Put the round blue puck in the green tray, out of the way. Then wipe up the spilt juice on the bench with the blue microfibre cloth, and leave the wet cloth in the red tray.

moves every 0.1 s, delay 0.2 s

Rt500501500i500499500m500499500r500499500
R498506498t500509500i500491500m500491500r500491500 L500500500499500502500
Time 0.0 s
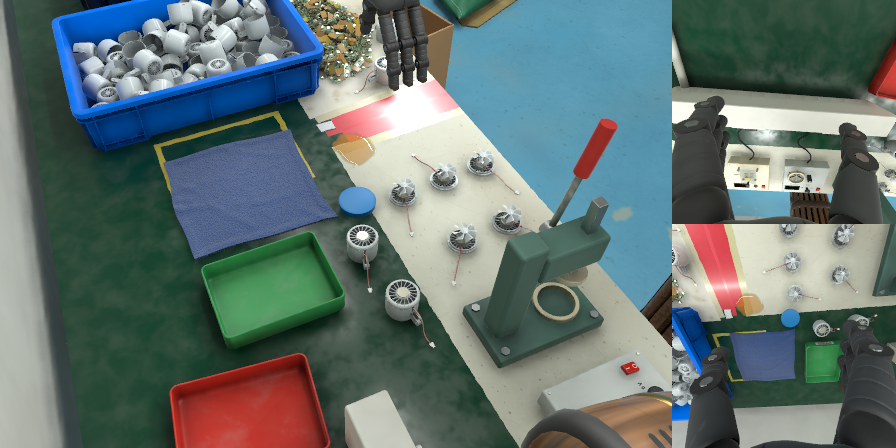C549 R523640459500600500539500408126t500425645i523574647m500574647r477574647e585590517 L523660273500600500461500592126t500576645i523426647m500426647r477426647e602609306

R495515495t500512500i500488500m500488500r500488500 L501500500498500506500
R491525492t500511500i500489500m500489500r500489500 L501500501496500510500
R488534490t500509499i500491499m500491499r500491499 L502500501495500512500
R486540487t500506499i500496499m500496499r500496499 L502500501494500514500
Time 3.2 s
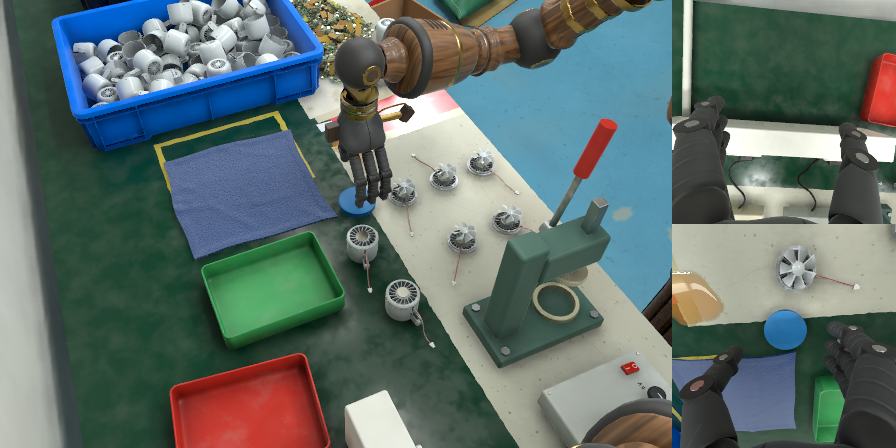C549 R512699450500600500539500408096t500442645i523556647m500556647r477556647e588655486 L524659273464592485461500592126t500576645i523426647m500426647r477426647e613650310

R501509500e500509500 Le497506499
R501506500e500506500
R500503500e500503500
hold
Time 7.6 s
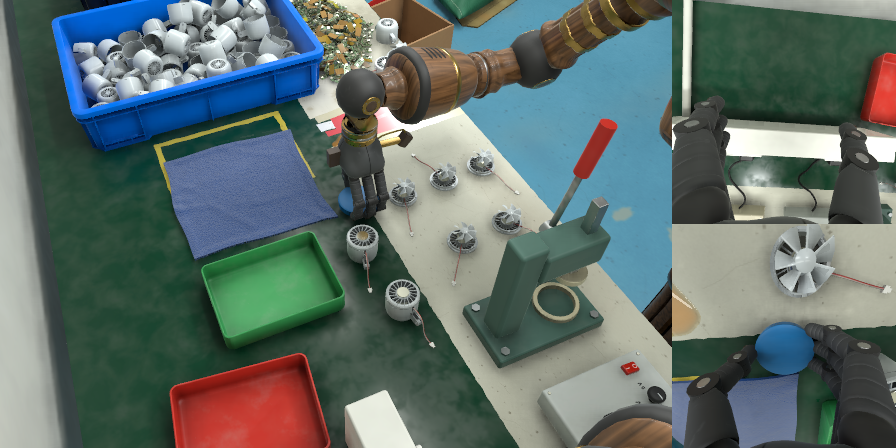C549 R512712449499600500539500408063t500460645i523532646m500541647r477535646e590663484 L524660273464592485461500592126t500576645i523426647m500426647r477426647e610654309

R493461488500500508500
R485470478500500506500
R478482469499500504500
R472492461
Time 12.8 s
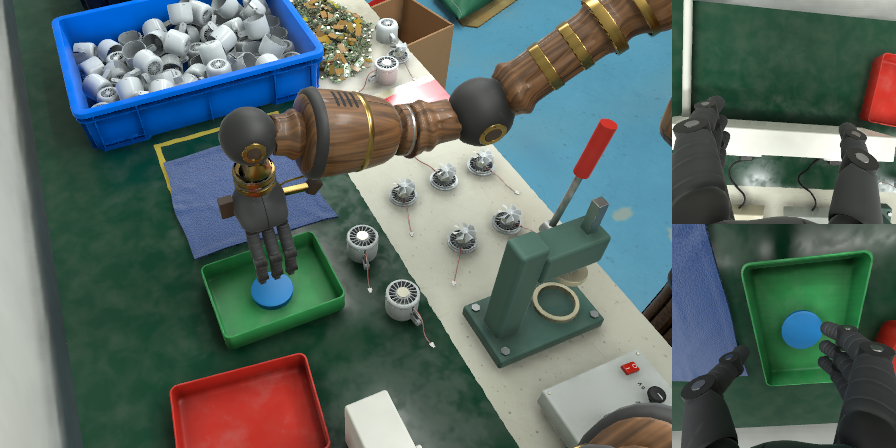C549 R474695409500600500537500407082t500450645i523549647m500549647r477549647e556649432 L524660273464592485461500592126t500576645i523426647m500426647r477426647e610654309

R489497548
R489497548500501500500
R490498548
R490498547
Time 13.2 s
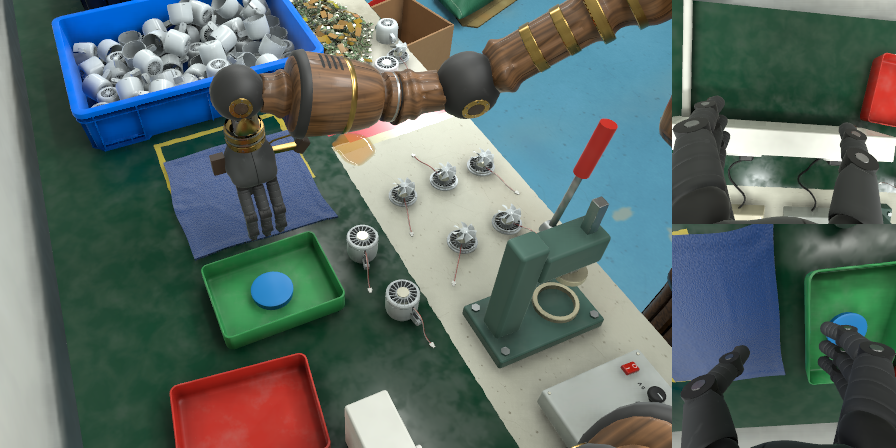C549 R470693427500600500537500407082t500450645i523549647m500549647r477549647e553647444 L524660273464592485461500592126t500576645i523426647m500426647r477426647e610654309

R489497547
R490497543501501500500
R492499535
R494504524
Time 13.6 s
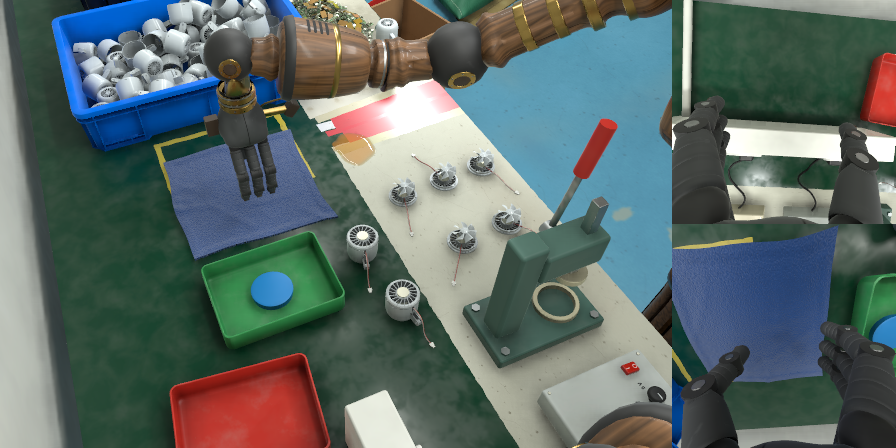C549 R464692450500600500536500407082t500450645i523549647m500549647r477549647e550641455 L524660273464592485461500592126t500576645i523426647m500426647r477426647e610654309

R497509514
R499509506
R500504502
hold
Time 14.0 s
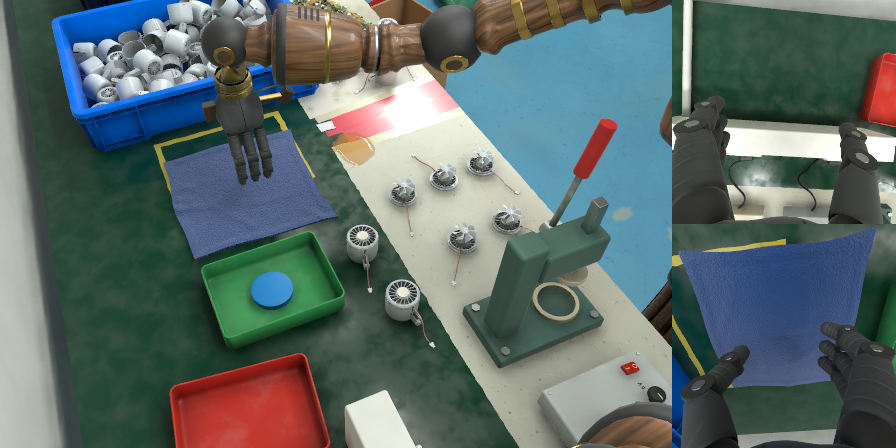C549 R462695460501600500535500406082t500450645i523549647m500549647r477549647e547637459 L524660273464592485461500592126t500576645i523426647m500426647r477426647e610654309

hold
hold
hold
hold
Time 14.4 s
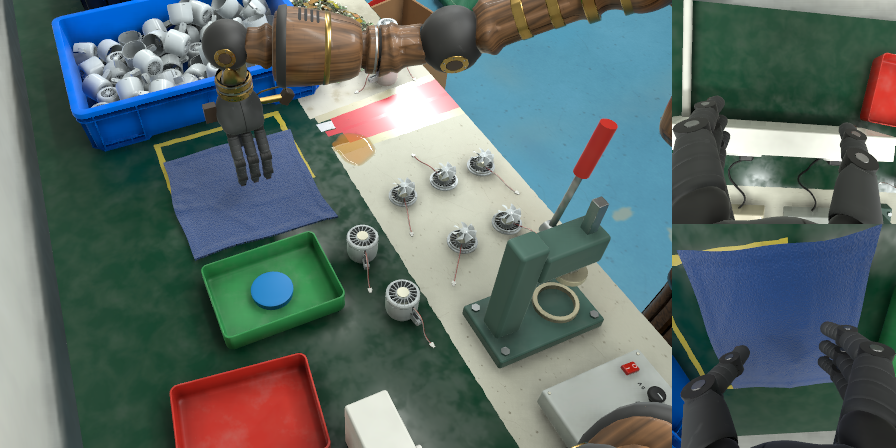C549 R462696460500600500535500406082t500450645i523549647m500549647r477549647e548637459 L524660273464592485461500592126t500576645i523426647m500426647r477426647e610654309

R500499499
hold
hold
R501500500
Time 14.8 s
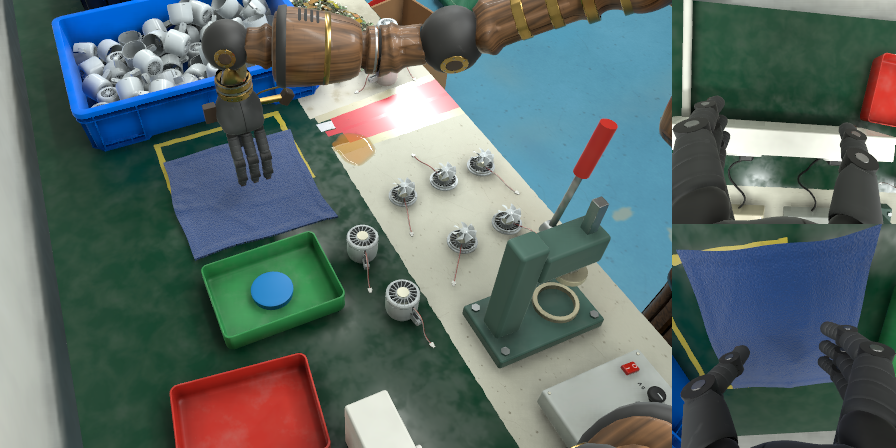C549 R462696460500600500535500406082t500450645i523549647m500549647r477549647e548637459 L524660273464592485461500592126t500576645i523426647m500426647r477426647e610654309

hold
R500501500t500495500i500504500m500504500r500504500
R500507500t500487500i500513500m500513500r500513500
R500514500t500478500i500516500m500516500r500516500
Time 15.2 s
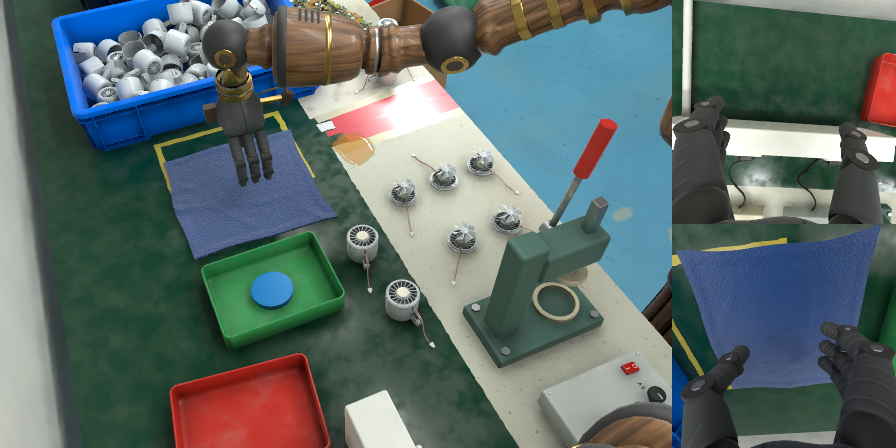C549 R462696460500600500535500406082t500450645i523549647m500549647r477549647e548637459 L524660273464592485461500592126t500576645i523426647m500426647r477426647e610654309

R500519500t500479500i500520500m500520500r500520500
R500520500
R501520499499501501500i500509500m500509500
R500520499t500497500i500503500m500503500r500503500
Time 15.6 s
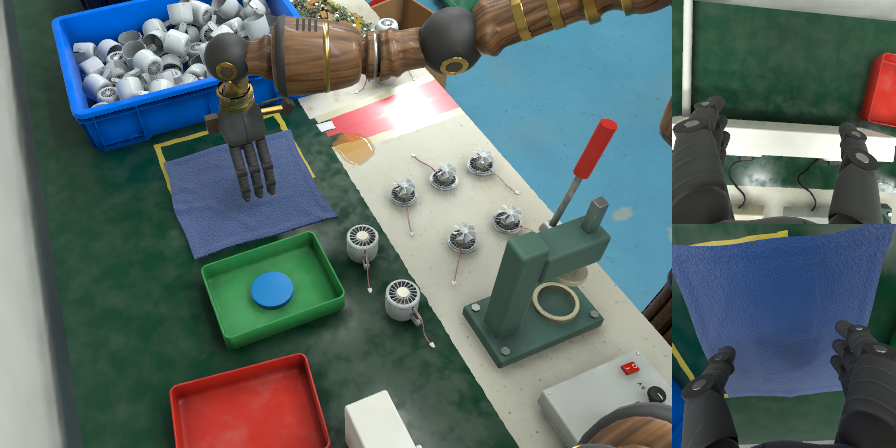C549 R462703460501600500535500406121t500429645i523569647m500568647r477568647e547637458 L524660273464592485461500592126t500576645i523426647m500426647r477426647e610654309

R500519500
R500515500t500499500
R500509500
hold
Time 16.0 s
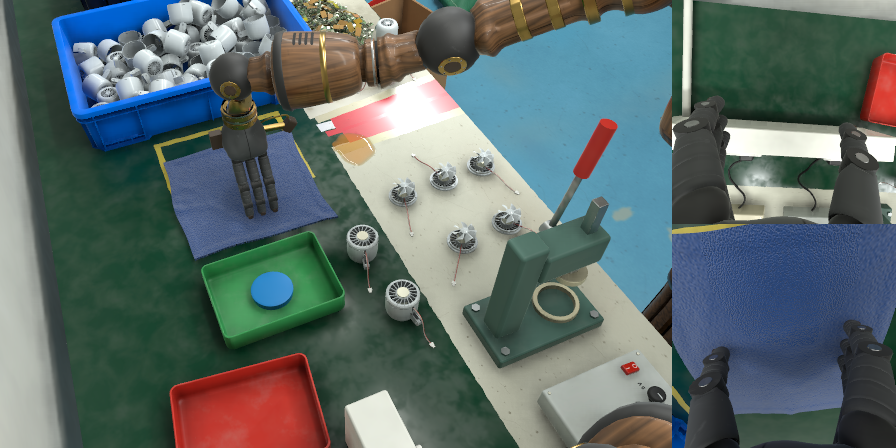C549 R462711459500600499535500406126t500425645i523574647m500574647r477574647e546635456 L524660273464592485461500592126t500576645i523426647m500426647r477426647e610654309

L500500500
hold
hold
Rt500505500i500495500m500496500r500496500
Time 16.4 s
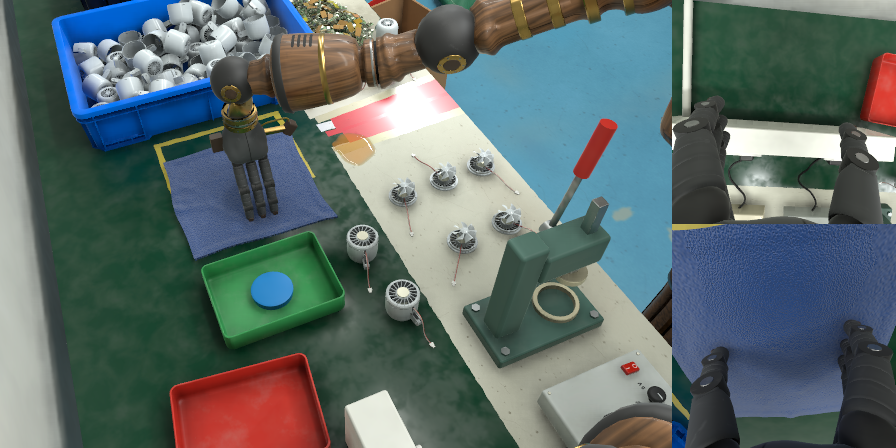C549 R462712459500600499535500406126t500424645i523574647m500574647r477574647e545634455 L524660273464592485461500592126t500576645i523426647m500426647r477426647e610654309

Rm500495500r500495500
R501503501t500505500
Rt500505500i500495500m500496500r500495500
Rt500505500i500495500m500495500r500495500
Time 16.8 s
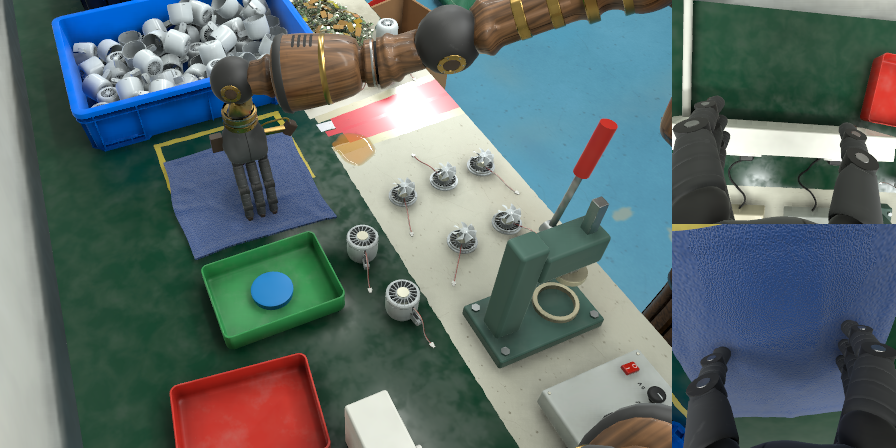C549 R462712459500600499535500406126t500426645i523571647m500571647r477572647e545634455 L524660273464592485461500592126t500576645i523426647m500426647r477426647e610654309

Rt500505500i500495500m500495500r500495500
R501503500t500505500i500494500m500495500r500495500
Rt500505500i500494500m500494500r500494500
Ri500494500m500494500r500494500
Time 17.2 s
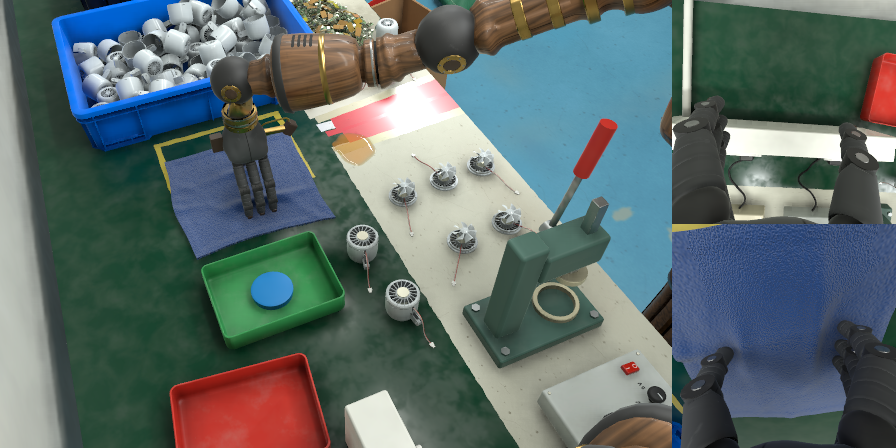C549 R462712459500600499535499406118t500430644i523567646m500567646r477567646e545634455 L524660273464592485461500592126t500576645i523426647m500426647r477426647e610654309

R501504501t500504501i500493501m500494501r500494501
Rt500505501i500493501m500494501r500494501
R501503501i500493501m500494501r500494501
Rt500505500
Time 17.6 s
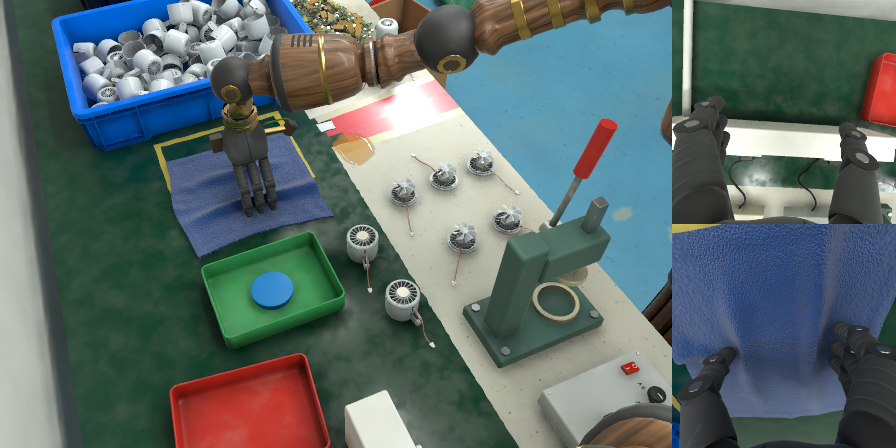C549 R462712459499600499535499406111t500433644i523562646m500562646r477562646e545634455 L524660273464592485461500592126t500576645i523426647m500426647r477426647e610654309

Rt500505500i500494500m500495500r500495500
Rt500505500m500495500r500495500
Rt500505501i500494500m500495500r500495500
Rt500505500i500494500m500494500r500495500
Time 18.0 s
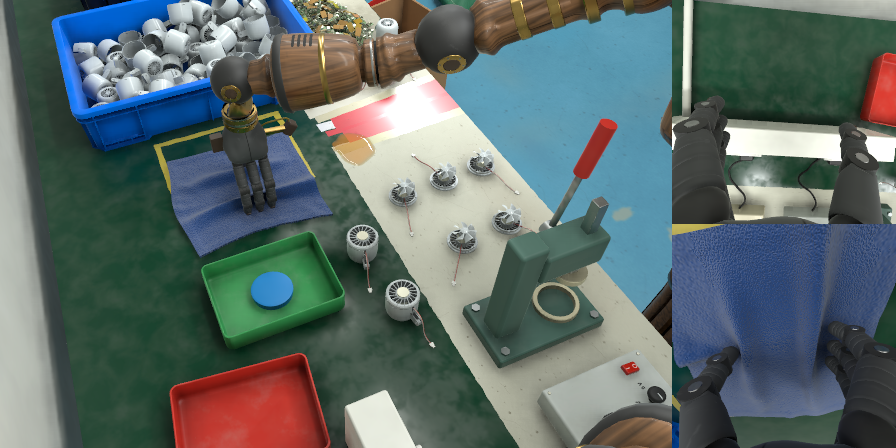C549 R462712459500600499535499406103t500437644i523557646m500558646r477557647e545634455 L524660273464592485461500592126t500576645i523426647m500426647r477426647e610654309

Rt500505500i500494500m500494500r500494500
Rt500506500i500493500m500494500r500494500
Rt500505501i500493501m500494501r500494501
R501503501t500505501i500493501m500494501r500494501
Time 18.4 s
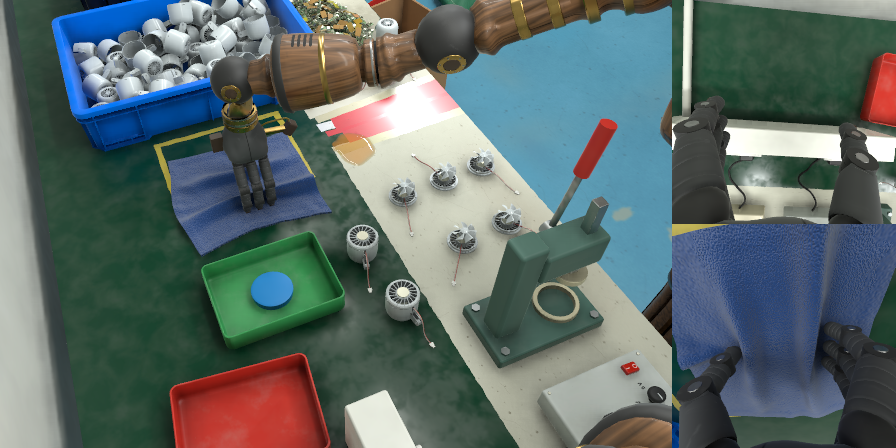C549 R462712459500600499535499406094t500441644i523552646m500553646r477553646e545634455 L524660273464592485461500592126t500576645i523426647m500426647r477426647e610654309

Rt500505501i500493501m500494501r500494501
Rt500506500m500495500r500495500
Rt500506500i500495500m500495500r500496500
Rt500506500i500495500m500495500r500496500
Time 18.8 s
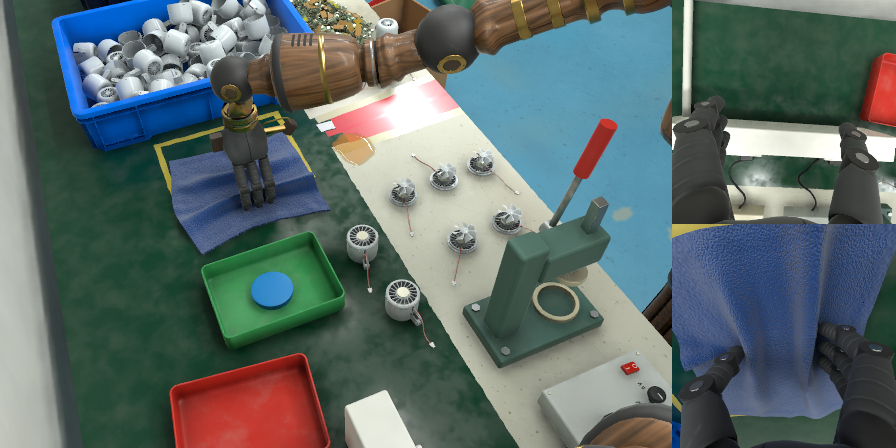C549 R462712459500600499535499406086t500444645i523546647m500548647r477547647e545634455 L524660273464592485461500592126t500576645i523426647m500426647r477426647e610654309

Rt500506500i500495500m500495500r500495500
Rt500506500i500495500m500495500
R501503501t500506500i500495500m500495500r500495500
Rt500505500i500495500m500495500r500495500
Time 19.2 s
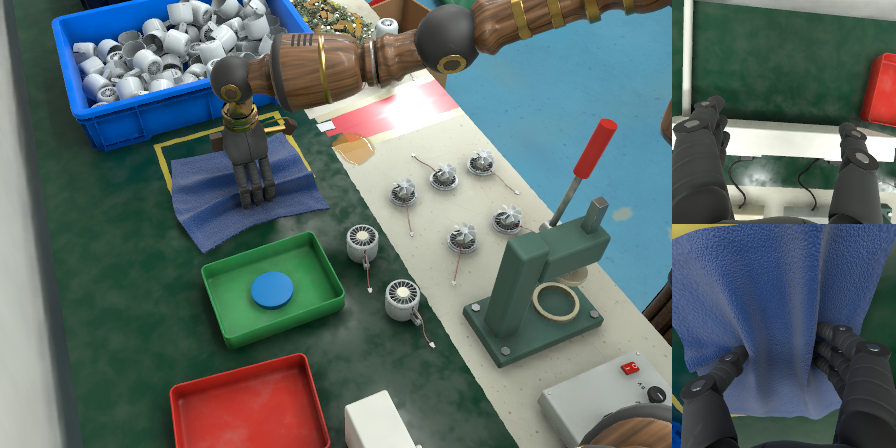C549 R462712459500600499535499406077t500449645i523543646m500544646r477545647e545634455 L524660273464592485461500592126t500576645i523426647m500426647r477426647e610654309

Rt500505500i500495500m500495500r500495500
Rt500505500i500495500m500495500r500495500
Rt500505500i500495500m500495500r500495500
Rt500505500i500495500m500495500r500495500
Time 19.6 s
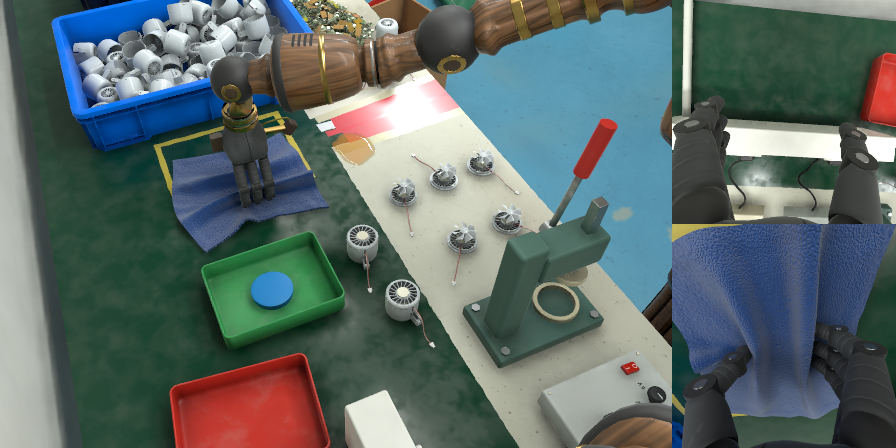C549 R462712459500600499535499406067t500454645i523538646m500539646r477539647e545634455 L524660273464592485461500592126t500576645i523426647m500426647r477426647e610654309

Rt500505500i500495500m500495500r500495500
Rt500505500m500495500r500495500
Rt500505500i500496500m500495500r500495500
R501504500t500505500i500496500m500495500r500495500
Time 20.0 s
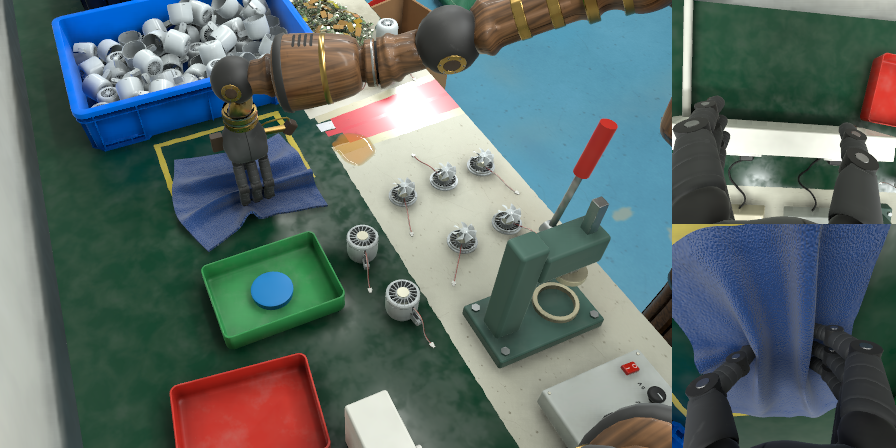C549 R462712459500600499535499406059t500458645i523534646m500535646r477535646e545634455 L524660273464592485461500592126t500576645i523426647m500426647r477426647e610654309

Rt500505500i500496500r500495500
R501503501t500505500i500496500m500496500r500495500
Rt500505500i500496500m500496500r500495500
Rt500505500i500496500m500496500r500495500
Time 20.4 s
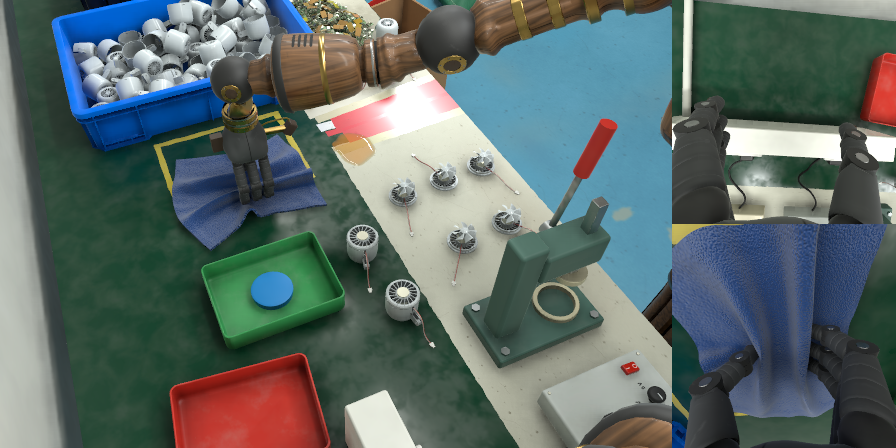C549 R462712459499600499535499406049t500463645i523530646m500530646r477530646e545634455 L524660273464592485461500592126t500576645i523426647m500426647r477426647e610654309

Rt500505500m500496500r500495500
R501504500t500505500i500496500m500496500r500495500
Rt500505500m500496500r500496500
R501503501t500505500i500496500r500496500
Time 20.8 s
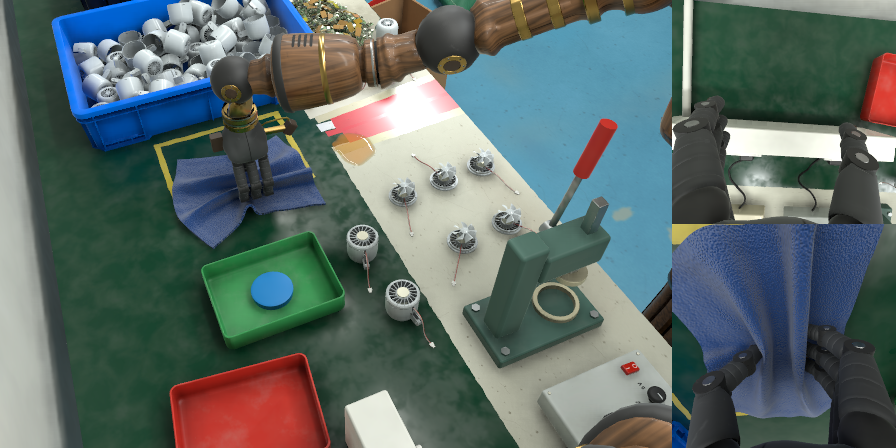C549 R462712459499600499535500406041t500467645i523526646m500526646r477525646e545634455 L524660273464592485461500592126t500576645i523426647m500426647r477426647e610654309

Ri500496501m500496501r500496501
Rt500505500r500496500
R501504500i500496500m500496500r500496500
R501504500t500505500i500495500m500495500r500495500
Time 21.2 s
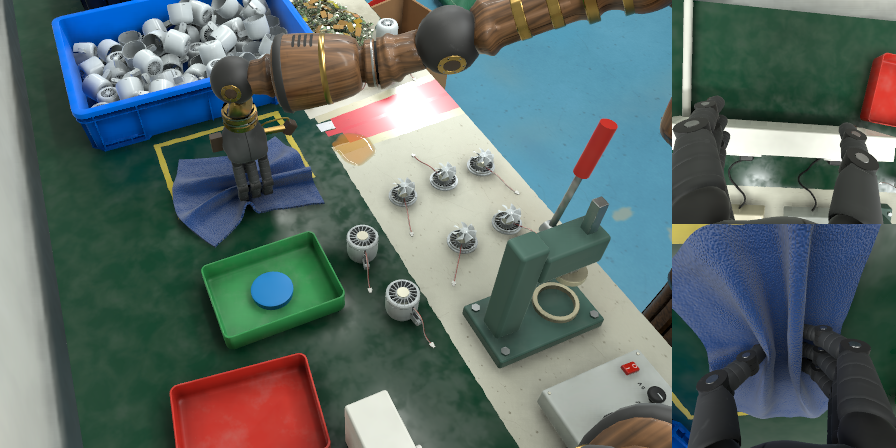C549 R462712459499600499535500406033t500471645i523522646m500522646r477520647e545634455 L524660273464592485461500592126t500576645i523426647m500426647r477426647e610654309

Rt500504500m500495500r500495500
R501503501t500504500i500496500r500495500
Rt500504500i500496500m500496500r500495500
Rt500504500i500496500m500496500r500495500
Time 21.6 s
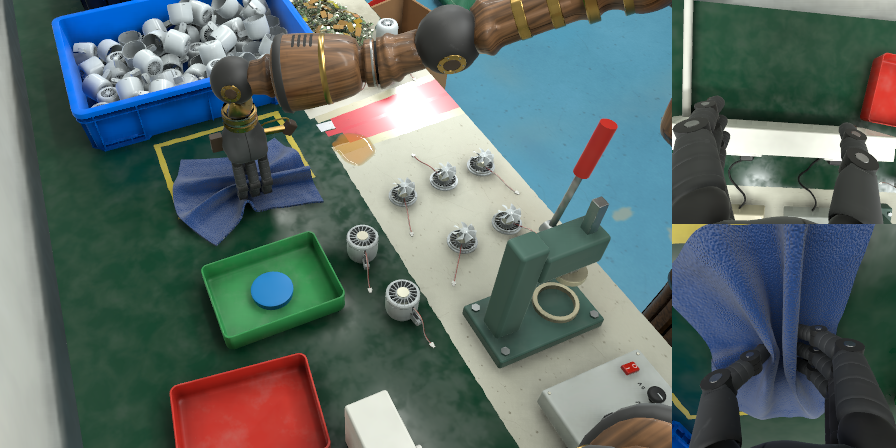C549 R462712459499600499535500406023t500476645i523518646m500517646r477515646e545634455 L524660273464592485461500592126t500576645i523426647m500426647r477426647e610654309

Rt500504500m500496500r500496500
Rt500504500i500496500m500496500r500495500
Rt500504500m500496500r500495500
Rt500505500i500496500m500496500r500495500
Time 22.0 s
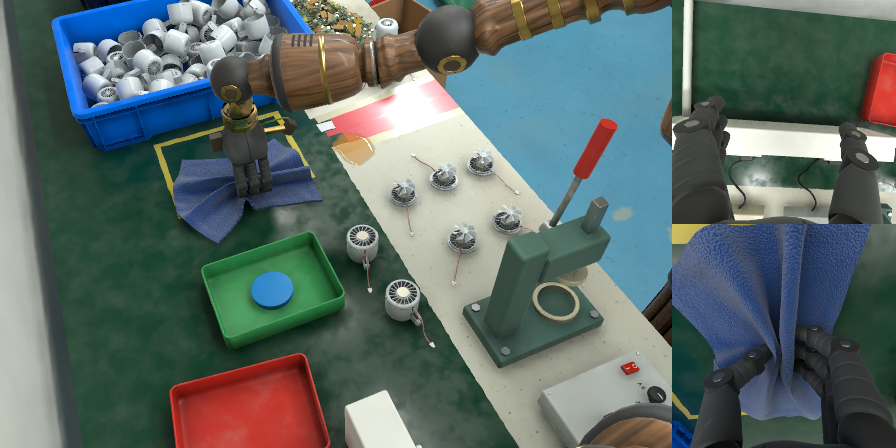C549 R462712459499600500535500406016t500479645i523514646m500513646r477510646e545634455 L524660273464592485461500592126t500576645i523426647m500426647r477426647e610654309

Rm500496500r500495500
Rt500505500i500496501m500495500r500495500
Rt500505500i500496501m500495500r500495500
R501498501t500501500m500495500r500495500
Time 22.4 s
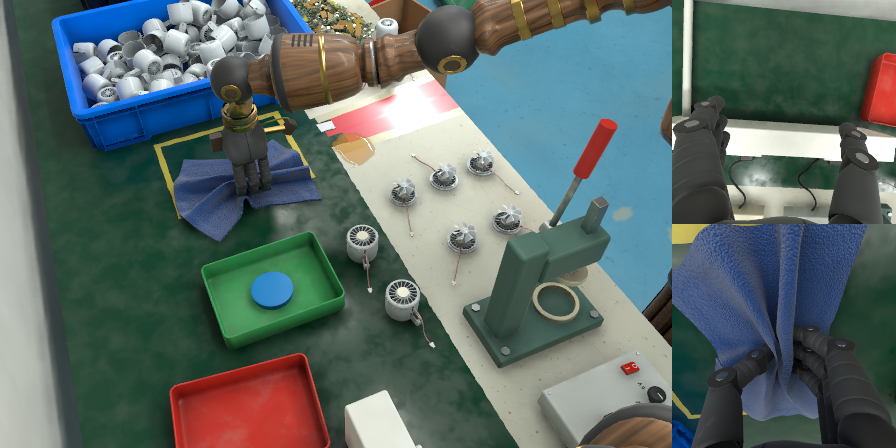C549 R462712459499600500535500406011t500482645i523510646m500510646r477506647e545634455 L524660273464592485461500592126t500576645i523426647m500426647r477426647e610654309

R501488501i500495500m500494500
R502474501t500500499i500494499m500493499
R502459501i500494499m500492499
R507456506t500508497i500497498m500495497r500496498
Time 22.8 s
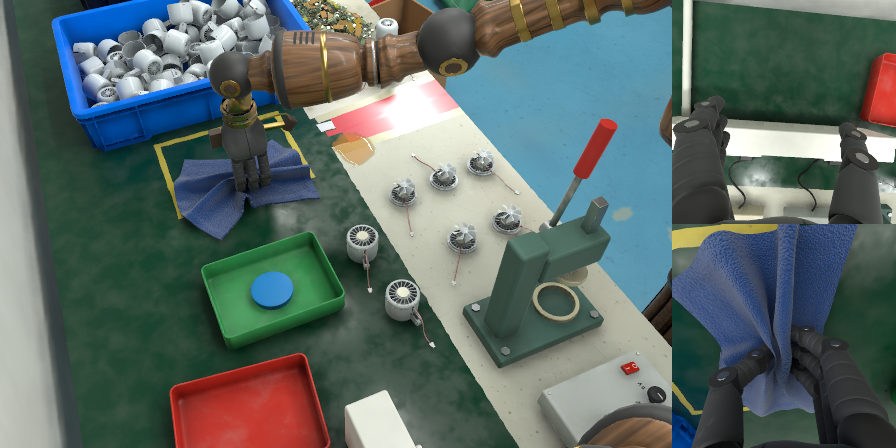C549 R462708459500600500535500406009t500481646i523506647m500508648r477502647e546636456 L524660273464592485461500592126t500576645i523426647m500426647r477426647e610654309

R514463511500499499500t500519492i500493496m500490495r500491495
R523476519t500529486i500489494m500486492r500486492
R533488527t500531484i500488494m500483492r500485492 L501499501
R540495531
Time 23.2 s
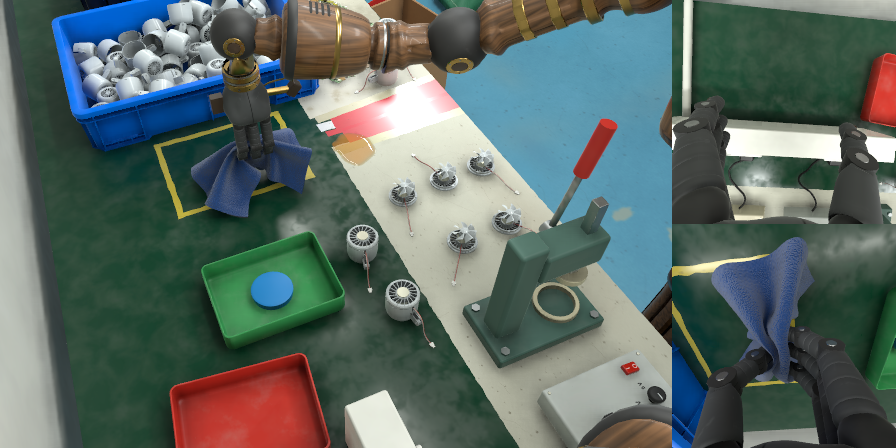C549 R466691463500600500535500406007t500482645i523501645m500506647r477499646e551640464 L524660273464592485461500592126t500576645i523426647m500426647r477426647e610654309

R541498531500499500500r500489494
R540499531500498499500 L500500499
R540500532
R539502531
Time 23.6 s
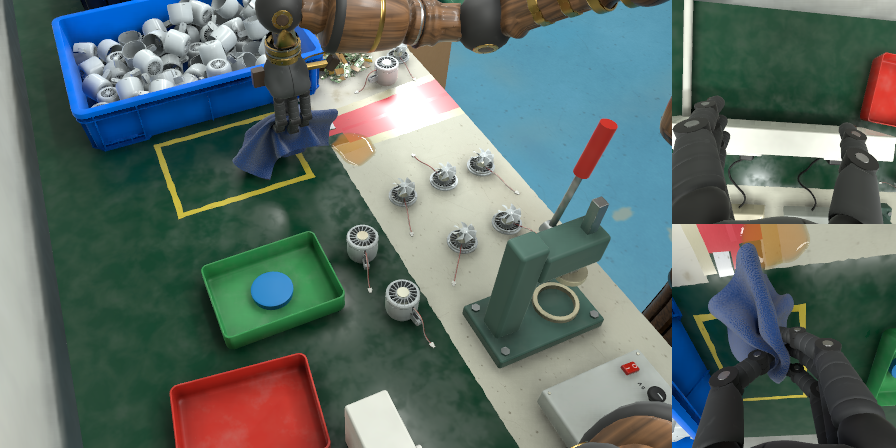C549 R483689476499600501536501407005t500484645i523497643m500507647r477495644e565645485 L524659273464592485461500592126t500576645i523426647m500426647r477426647e610654309

R537504529499499499500
R532508526m500482491
R525517520
R518526514
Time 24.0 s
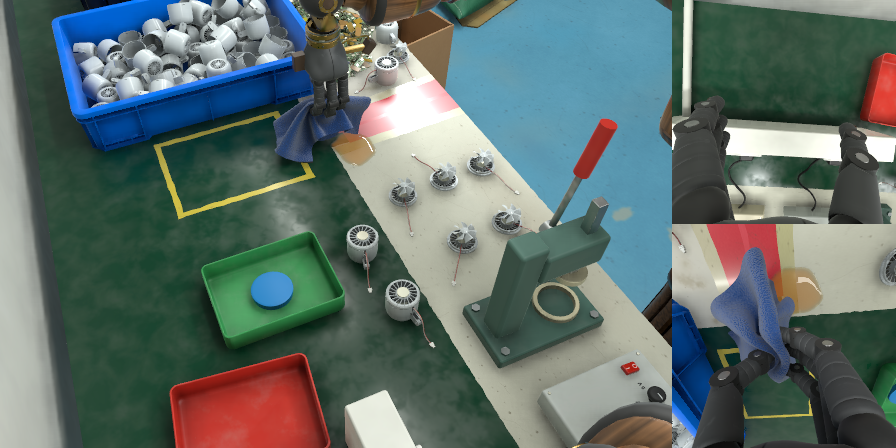C549 R500691489500600500538500408005t500484645i523497643m500507647r477495644e581635508 L524659273464592485461500592126t500576645i523426647m500426647r477426647e610654309

R509531508
R503531504500499500500
R501528501 L500500500
R501521500
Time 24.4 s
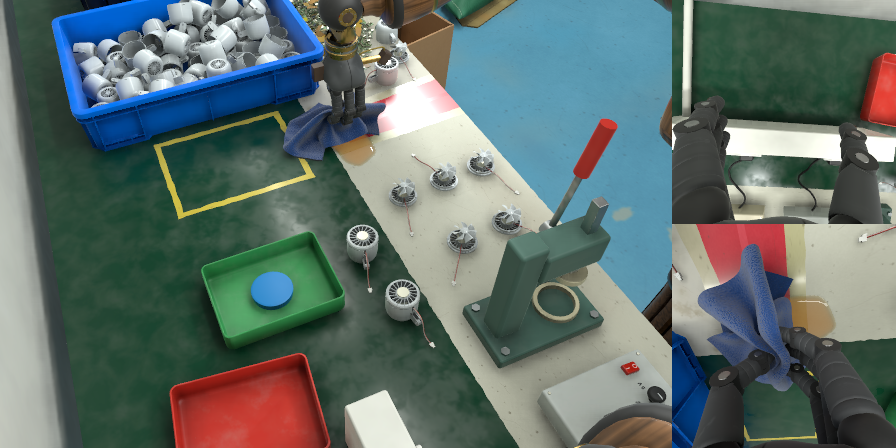C549 R506701494501600500538500408005t500485644i523497643m500508647r477495644e587630516 L524660273464592485461500592126t500576645i523426647m500426647r477426647e610654309

R501510499
hold
hold
hold
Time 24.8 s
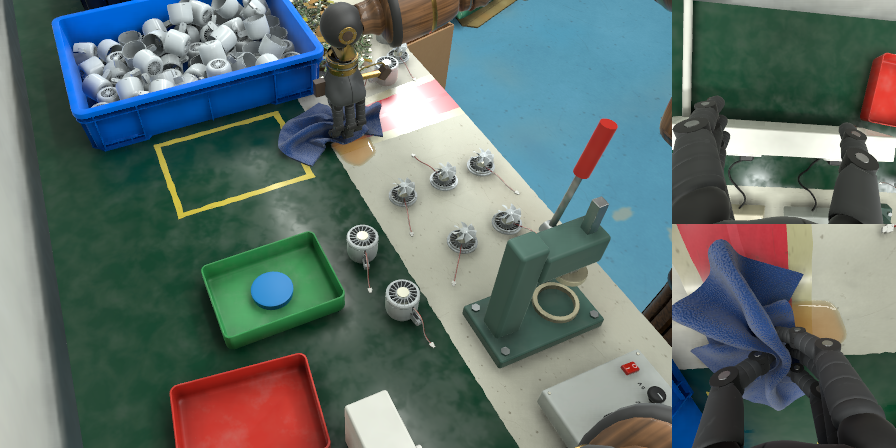C549 R506709494501600500539500408005t500485644i523496643m500508647r477495644e588637512 L524660273464592485461500592126t500576645i523426647m500426647r477426647e610654309

hold
R504502490
R509502480
R512502472
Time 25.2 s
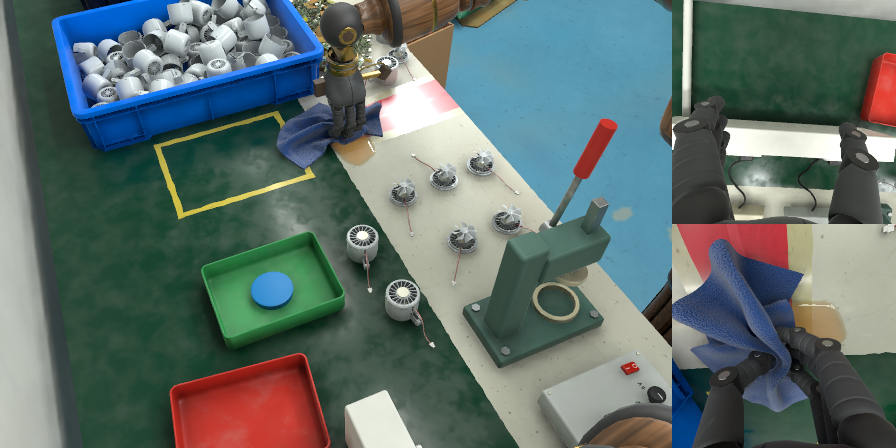C549 R506709494500600500539500408005t500485644i523496643m500508647r477495644e588637512 L524660273464592485461500592126t500576645i523426647m500426647r477426647e610654309

R514502468
R515502468
R516502473
R519502486
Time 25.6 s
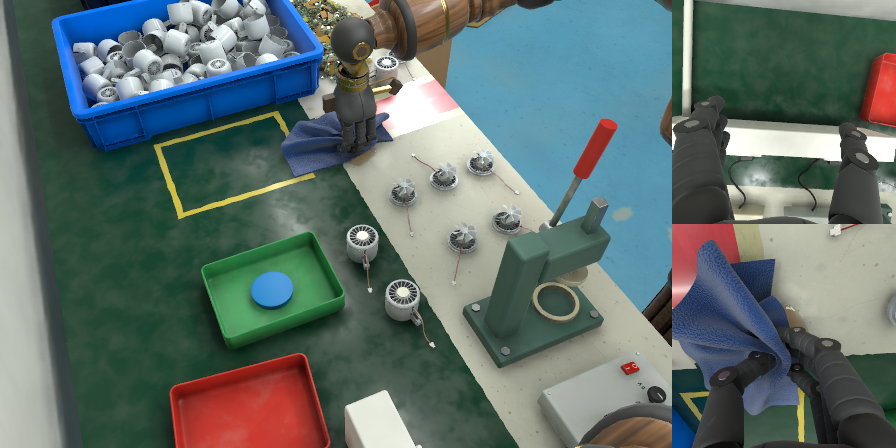C549 R511710481500600500539500408005t500485644i523496643m500508647r477495644e591640510 L524660273464592485461500592126t500576645i523426647m500426647r477426647e610654309

R521501501
R513501514
R502501523
R494502530m500481492
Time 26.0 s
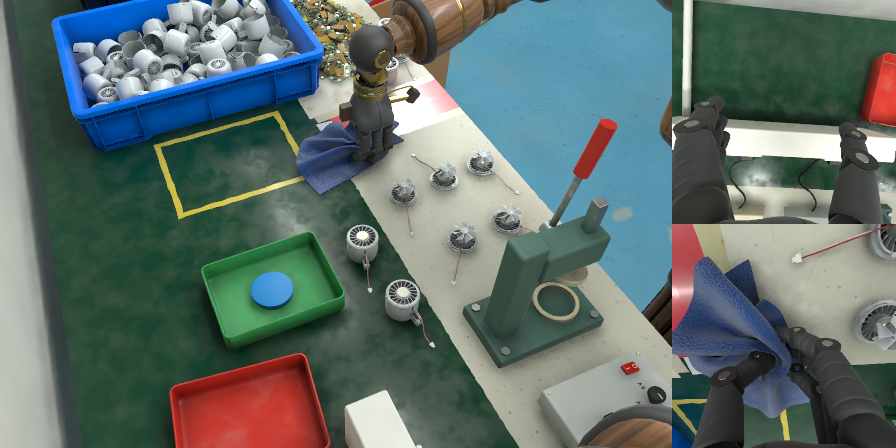C549 R518710477500600501539500408005t500485644i523496643m500508647r477496644e594639513 L524660273464592485461500592126t500576645i523426647m500426647r477426647e610654309

R489502534
R486502535
R486502533
R484502523
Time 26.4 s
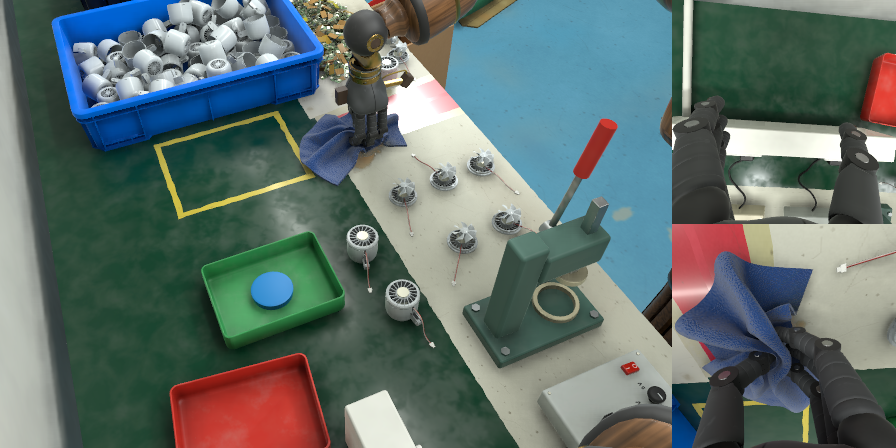C549 R515710490501600500539500408005t500485644i523496643m500508647r477496644e593630518 L524660273464592485461500592126t500576645i523426647m500426647r477426647e610654309

R482502510
R486502495
R493501484
R503501475
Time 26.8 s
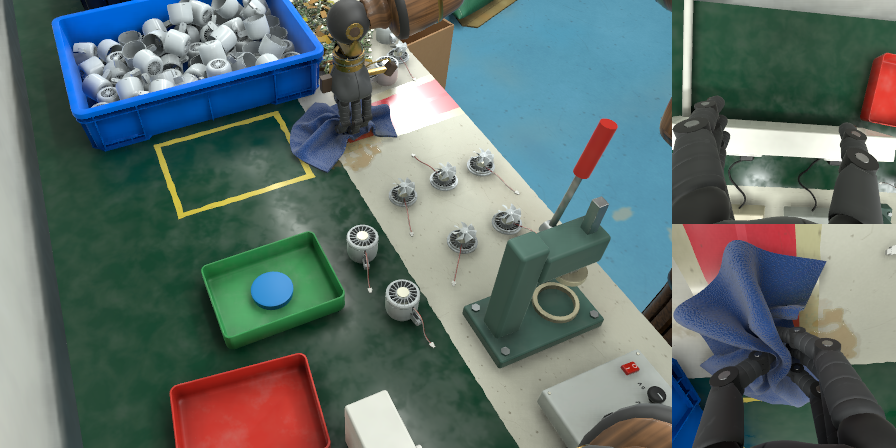C549 R509710497501600500539499408005t500485644i523496643m500508647r477495644e590632516 L524660273464592485461500592126t500576645i523426647m500426647r477426647e610654309

R511501469
R515502467
R516501467
R516501469
